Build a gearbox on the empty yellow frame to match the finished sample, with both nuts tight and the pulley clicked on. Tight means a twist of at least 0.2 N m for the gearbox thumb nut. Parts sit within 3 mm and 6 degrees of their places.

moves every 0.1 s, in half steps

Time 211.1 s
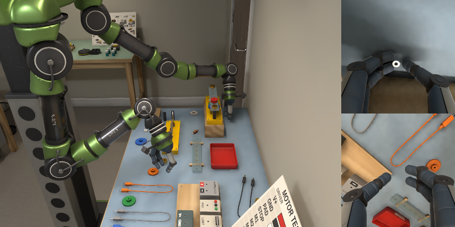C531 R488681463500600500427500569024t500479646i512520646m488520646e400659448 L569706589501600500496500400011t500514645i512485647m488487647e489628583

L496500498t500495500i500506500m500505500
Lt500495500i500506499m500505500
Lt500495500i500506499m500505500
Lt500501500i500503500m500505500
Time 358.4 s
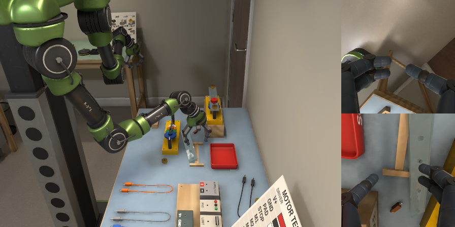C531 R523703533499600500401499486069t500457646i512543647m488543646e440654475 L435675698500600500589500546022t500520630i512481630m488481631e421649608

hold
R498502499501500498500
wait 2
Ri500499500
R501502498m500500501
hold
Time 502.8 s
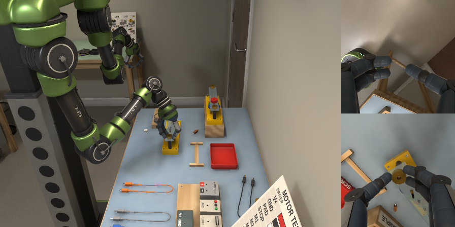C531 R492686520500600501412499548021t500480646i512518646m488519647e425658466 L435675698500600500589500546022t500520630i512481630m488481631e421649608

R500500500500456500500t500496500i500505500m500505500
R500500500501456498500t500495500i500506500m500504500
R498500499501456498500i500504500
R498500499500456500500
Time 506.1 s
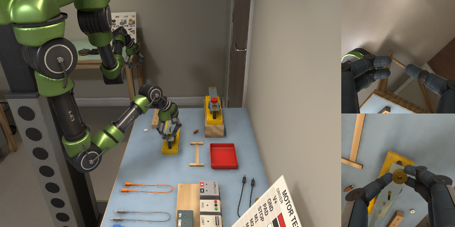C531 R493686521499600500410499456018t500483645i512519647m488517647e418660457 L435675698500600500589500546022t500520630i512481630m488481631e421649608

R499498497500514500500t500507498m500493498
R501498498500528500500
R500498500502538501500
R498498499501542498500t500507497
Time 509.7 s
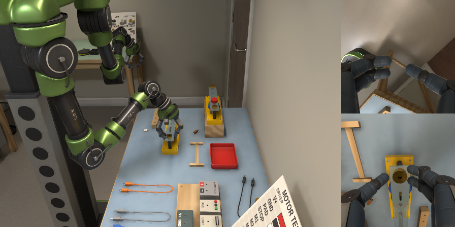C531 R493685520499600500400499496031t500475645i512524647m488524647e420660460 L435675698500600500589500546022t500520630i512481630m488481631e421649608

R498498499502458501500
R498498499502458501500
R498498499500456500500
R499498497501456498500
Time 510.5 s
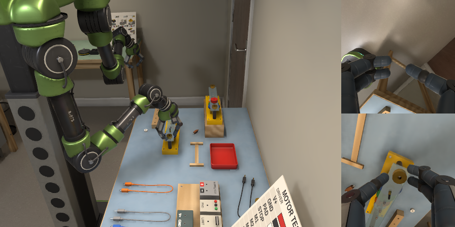C531 R493685520500600501410500456031t500475645i512524647m488524647e418660457 L435675698500600500589500546022t500520630i512481630m488481631e421649608

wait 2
Rt500504500i500495500m500494500
hold
Rt500504500i500495500m500494500
Rt500504500i500495500m500499500
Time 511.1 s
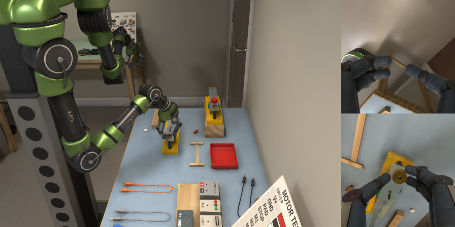C531 R493685520500600501410500456023t500479645i512519647m488520647e418660457 L435675698500600500589500546022t500520630i512481630m488481631e421649608

Rt500504500i500495500
Rt500504500i500495500
Rt500499500i500499500m500498499
Rt500503499i500497499m500495499
Rt500506498i500495498m500492498
Rt500508497i500493497m500491497
Rt500505498i500495498m500494498
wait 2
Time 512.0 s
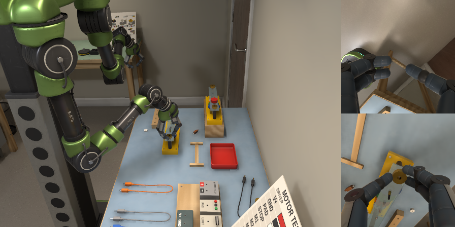C531 R493685520499600501410500456017t500483645i512516646m488518647e418660457 L435675698500600500589500546022t500520630i512481630m488481631e421649608

R498498499500514500500
R499498497500528500500
R499498497500540500500
R499500497500542500500
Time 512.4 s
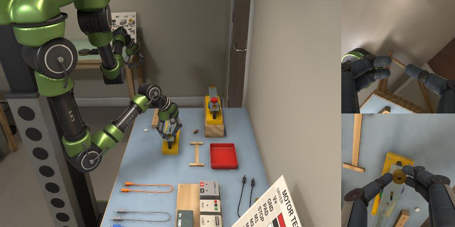C531 R493685520499600501405500469017t500483645i512516646m488518647e418660458 L435675698500600500589500546022t500520630i512481630m488481631e421649608

R498500499500544500500
R498500499500544500500
R498500499500544500500
R498500499500544500500t500506498i500495498m500494498
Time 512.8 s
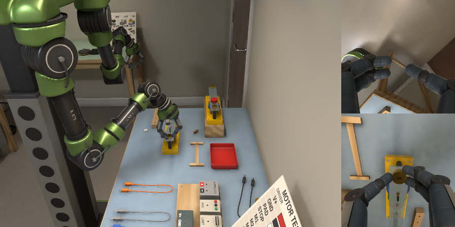C531 R493685520499600501400499494017t500483645i512516646m488518647e420660460 L435675698500600500589500546022t500520630i512481630m488481631e421649608

R498500499500544500500t500507498m500493498
R499500497500544500500i500494498
R498500499500542500500
R498500499500542500500
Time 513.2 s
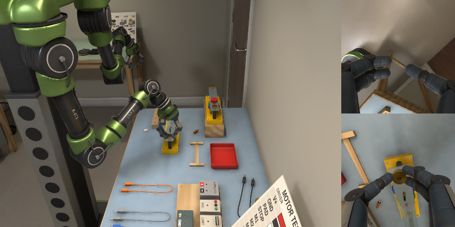C531 R493685520500600501402499521017t500483645i512515646m488518647e422659462 L435675698500600500589500546022t500520630i512481630m488481631e421649608

R498500499500544500500
R498500499500544500500
R498500499500544500500
R498500499499544502500
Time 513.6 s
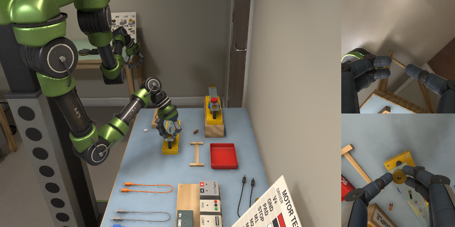C531 R492685520500600502411500545017t500483645i512515646m488518647e424659465 L435675698500600500589500546022t500520630i512481630m488481631e421649608

R498500499499544502500
R498500499500540500500
R497500501500528500500
hold
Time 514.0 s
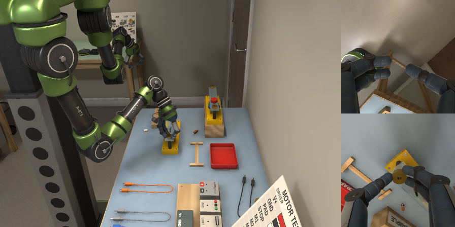C531 R492685520500600501424499565017t500483645i512515646m488518647e426658468 L435675698500600500589500546022t500520630i512481630m488481631e421649608

hold
hold
R500500500500486500500t500506498i500496499m500495499
R500500500500470500500t500502500i500499500m500498500
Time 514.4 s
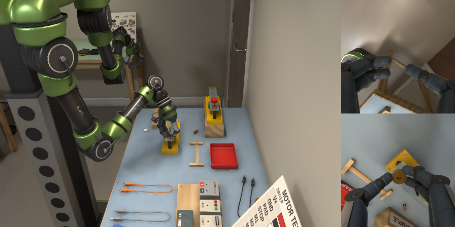C531 R492685520500600501424500565017t500483645i512515646m488517647e426658468 L435675698500600500589500546022t500520630i512481630m488481631e421649608

R500500500500460500500t500499500i500501500m500501500
R500502500500456500500t500498500i500502500m500502500
R500502500500454500500t500497500i500503500m500504500
R500500500500454500500t500496500i500504500m500505500
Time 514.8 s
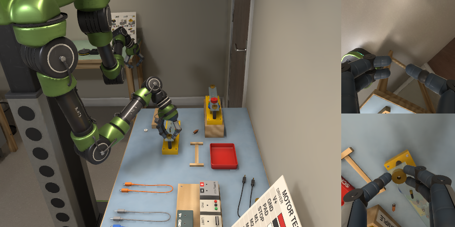C531 R493686520500600501411500545022t500480645i512518647m488520647e424659466 L435675698500600500589500546022t500520630i512481630m488481631e421649608

R498498499502456501500t500495500i500506500
R498500499502456501500t500497500
R500500500500456500500i500503500
R501500498501456498500
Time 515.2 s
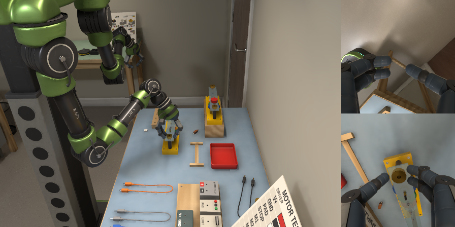C531 R493686520499600501402499519030t500476645i512523647m488523647e422659463 L435675698500600500589500546022t500520630i512481630m488481631e421649608

R501500498501458498500
R498498499501458498500
R498498499500456500500
R498500499500456500500
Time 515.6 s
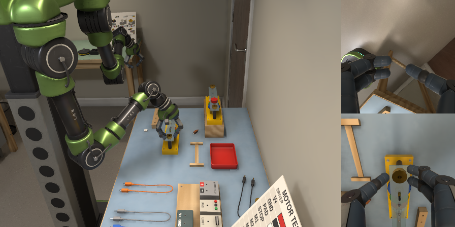C531 R493686520499600500400499493030t500476645i512523647m488524647e420660460 L435675698500600500589500546022t500520630i512481630m488481631e421649608

R498500499502456501500
R500500500502458501500
R500500500502458501500
R500500500500460500500
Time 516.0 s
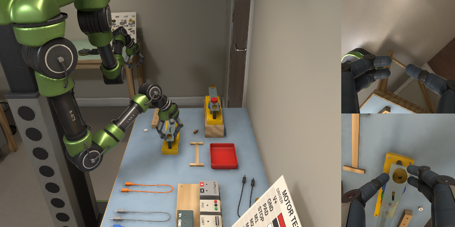C531 R493686521499600500405499468030t500476645i512523647m488524647e419660458 L435675698500600500589500546022t500520630i512481630m488481631e421649608

R498498499501470498500
R498498499
hold
hold
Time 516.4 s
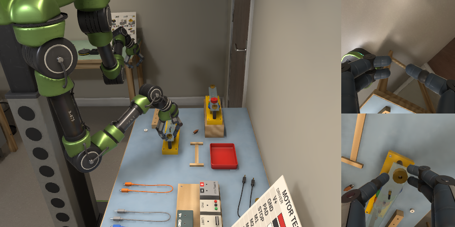C531 R493686521499600500410499455030t500476645i512523647m488524647e418660457 L435675698500600500589500546022t500520630i512481630m488481631e421649608

hold
Rt500505500i500495500m500494500
hold
Rt500505500i500495500m500494500
Rt500505500i500499500m500494500
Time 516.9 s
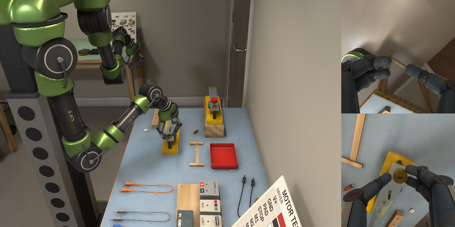C531 R493686521499600501410499456022t500480645i512520647m488519647e418660457 L435675698500600500589500546022t500520630i512481630m488481631e421649608

Rt500505500m500499499
Rt500505500
Rt500502499i500496499m500496498
Rt500504498i500493498m500492498
Rt500507496i500490497m500490497
Rt500506498i500492498m500492498
Rt500506498i500494498
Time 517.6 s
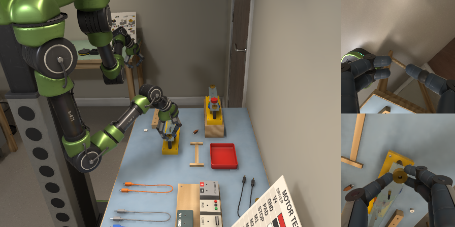C531 R493686521499600501410499456018t500483645i512519647m488517647e418660457 L435675698500600500589500546022t500520630i512481630m488481631e421649608

Rt500505499i500495499m500495499
R501498498500502500500t500505498
R499498497500516500500
R499500497500530500500i500494498m500494498
R499500497500538500500
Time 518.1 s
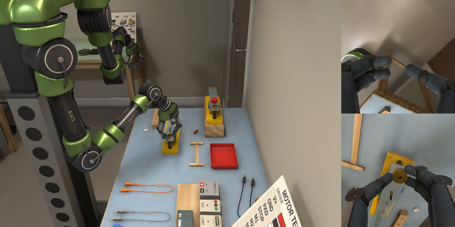C531 R493686521499600501406499466018t500483645i512519647m488517647e418660458 L435675698500600500589500546022t500520630i512481630m488481631e421649608

R499498497500542500500
R499498497500544500500
R500498496500544500500
R499498497500544500500
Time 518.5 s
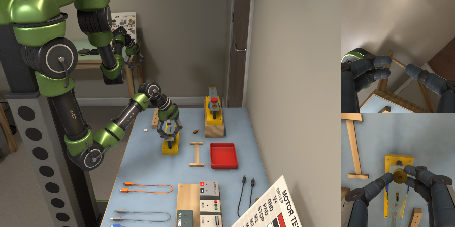C531 R493686520499600501400499491018t500483645i512518647m488517647e419660459 L435675698500600500589500546022t500520630i512481630m488481631e421649608

R499498497500544500500
R499498497500544500500
R499498497500544500500
R497498497498542499500
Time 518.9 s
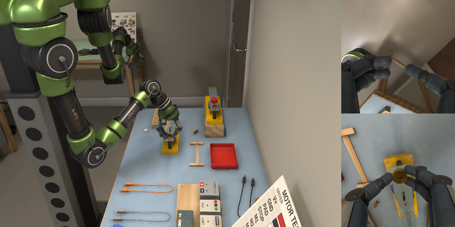C531 R493686520499600502402499517018t500483645i512518647m488517647e421659462 L435675698500600500589500546022t500520630i512481630m488481631e421649608

R497498497498542499500
R497498497500544500500
R499498497500544500500
R499498497500544500500
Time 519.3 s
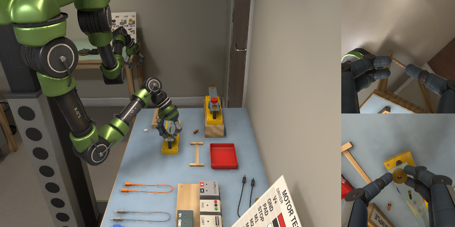C531 R493686520500600502409499542018t500483645i512518646m488517647e423659465 L435675698500600500589500546022t500520630i512481630m488481631e421649608

R499498497500544500500
R497498497500544500500
R499498497500540500500
R499498497500528500500
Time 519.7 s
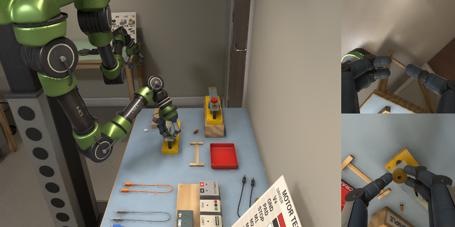C531 R493686520500600502421499562018t500483645i512518646m488517647e426658468 L435675698500600500589500546022t500520630i512481630m488481631e421649608

hold
hold
hold
R498498499500486500500t500504499i500497499m500496499
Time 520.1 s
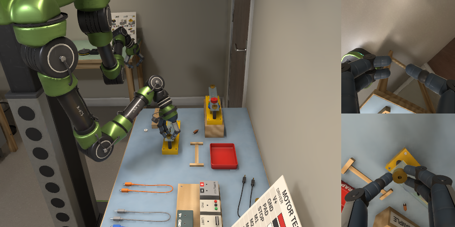C531 R493686520500600502425499566018t500483645i512518646m488517647e427658469 L435675698500600500589500546022t500520630i512481630m488481631e421649608

R498498499500472500500t500501500i500499500m500499500
R498498499500460500500t500499500i500501500m500501500
R498498499500456500500t500498500i500502500m500502500
R499498497500456500500t500497500i500503500m500504500
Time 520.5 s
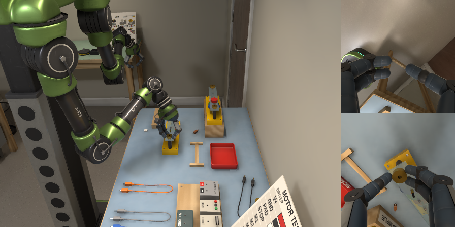C531 R493686520499600501412499547021t500481645i512520647m488519647e425658466 L435675698500600500589500546022t500520630i512481630m488481631e421649608

R499498497500456500500t500496500i500504500m500505500
R499498497500456500500t500496500i500503500m500506500
R498500499500456500500t500497500m500503500
R500500500501458498500t500498500
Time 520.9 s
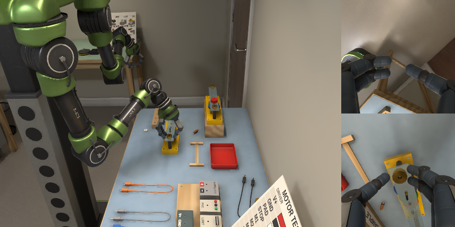C531 R493685520499600501403499523030t500477645i512523647m488524647e423659463 L435675698500600500589500546022t500520630i512481630m488481631e421649608

R500500500501458498500
R498498499501456498500t500499500
R498498499500456500500
R498498499502456501500
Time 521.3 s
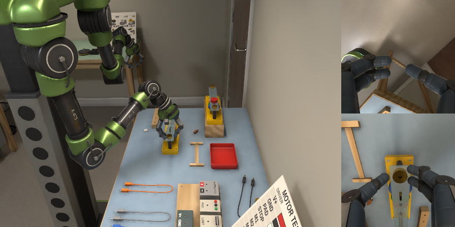C531 R493685520499600500400499496031t500476645i512524647m488524647e420660461 L435675698500600500589500546022t500520630i512481630m488481631e421649608

R498500499502458501500
R498500499502458501500
R498498499501456498500
R500498500501456498500
